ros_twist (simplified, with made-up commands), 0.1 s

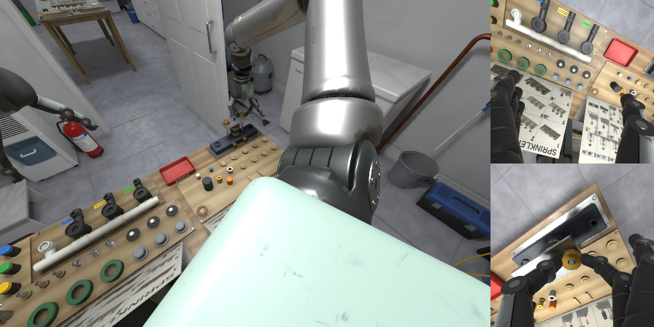R 464 -615 138, 0 1 -100, -75 -66 0, 20, tips 0 -21 144, 23 78 145, 0 17 146, -23 89 140. L 556 -67 363, 0 0 -100, 0 -100 0, 126, tips 0 76 145, 23 -74 147, 0 -74 147, -23 -74 147. Camera 95 -66 622, 33 -52 -79, -84 -54 0

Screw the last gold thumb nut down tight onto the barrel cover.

right_twist: {linear: {x: 0.000, y: 0.000, z: 0.000}, angular: {x: 0.03, y: -0.01, z: -0.32}}
right_gripper: {position: 0.006}
right_thumb: {thumb_x: 0.000, thumb_y: 0.000, thumb_z: 0.000}
right_index: {index_x: 0.000, index_y: 0.000, index_z: 0.000}
right_middle: {middle_x: 0.000, middle_y: 0.000, middle_z: 0.000}
right_ring: {ring_x: 0.000, ring_y: 0.000, ring_z: 0.000}
left_twist: {linear: {x: 0.000, y: 0.000, z: 0.000}, angular: {x: 0.00, y: 0.00, z: 0.00}}
left_gripper: {position: 0.126}
left_thumb: {thumb_x: 0.000, thumb_y: 0.000, thumb_z: 0.000}
left_index: {index_x: 0.000, index_y: 0.000, index_z: 0.000}
left_middle: {middle_x: 0.000, middle_y: 0.000, middle_z: 0.000}
left_ring: {ring_x: 0.000, ring_y: 0.000, ring_z: 0.000}
